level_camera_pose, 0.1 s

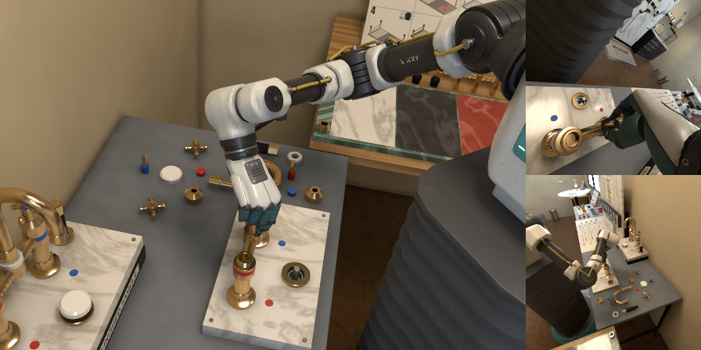R 52 779 693, -8 99 -7, 59 -1 -81, 7, tips 17 30 124, 16 59 125, 6 45 62, -10 43 56, -22 42 50. Base. Camera 938, 6 69 73, 100 -8 0
R513695423492599493559499419007t500500500i500500500m500500500r500500500l500500500 B500500500

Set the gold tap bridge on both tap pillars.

R513695423492599493559499419017t499491500i500512500m500500502r500499502l500499501
